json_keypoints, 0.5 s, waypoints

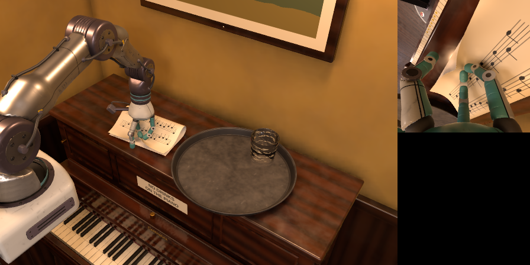R 481 72 1135, -10 -2 -99, 98 18 -11, 33, tips 0 -52 124, 7 4 123, -7 4 123. Camera -166 -610 1892, 63 46 -63, 59 -81 1
{"arm": {"points": [493.9, 74.3, 1254.7, 455.7, 67.4, 1138.1, 507.2, 76.8, 1132.6], "thumb": [0.0, -52.1, 124.1], "index": [7.3, 4.2, 123.2], "middle": [-7.3, 4.2, 123.3]}}

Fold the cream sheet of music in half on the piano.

{"arm": {"points": [493.7, 74.3, 1254.2, 445.4, 65.4, 1138.7, 517.1, 78.6, 1131.0], "thumb": [0.0, -84.7, 112.6], "index": [7.4, 4.2, 123.9], "middle": [-7.0, 4.4, 123.4]}}
